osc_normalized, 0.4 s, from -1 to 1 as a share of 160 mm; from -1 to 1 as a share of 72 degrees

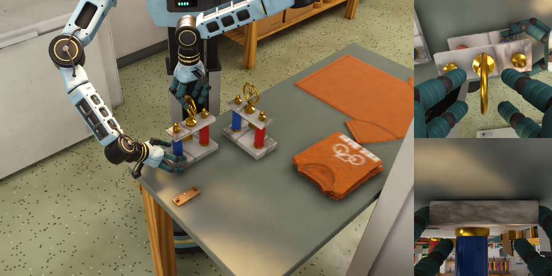R 350 -125 31, -41 67 -62, -85 -52 0, 91, tips 19 -52 131, 19 55 130, -19 40 132, -19 -39 132. L 323 -58 234, 0 0 -100, 37 -93 0, 32, tips 19 25 131, 19 -23 131, -19 -23 130, -19 23 130. Base. Camera 1320 -154 985, -73 11 -67, 15 99 0

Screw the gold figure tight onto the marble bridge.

[0.000, 0.000, 0.000, 0.000, 0.000, 0.000, -0.34, 0.000, -0.022, 0.003, 0.000, 0.042, 0.003, 0.000, 0.041, 0.005, 0.000, -0.049, 0.003, 0.000, 0.000, 0.000, 0.000, 0.000, 0.000, 0.85, 0.000, -0.052, -0.001, 0.000, 0.057, -0.008, 0.000, 0.056, -0.008, 0.000, -0.056, -0.008, 0.000, 0.000, 0.000]
